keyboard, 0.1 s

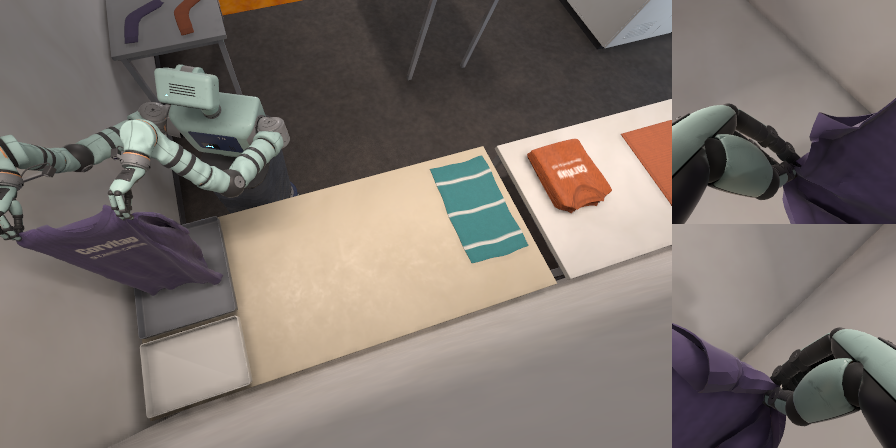R -744 750 238, 9 71 -70, 9 -70 -71, 0, tips 15 38 103, 20 48 106, 5 44 104. L -498 751 294, -5 71 -70, 4 71 71, 0, tips 11 -43 101, 19 -48 106, 1 -45 104. Base. Camera 1430, 2 94 34, 100 -3 0

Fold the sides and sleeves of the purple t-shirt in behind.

R> d2 r10 w3 L> d3 r9 e1 l1
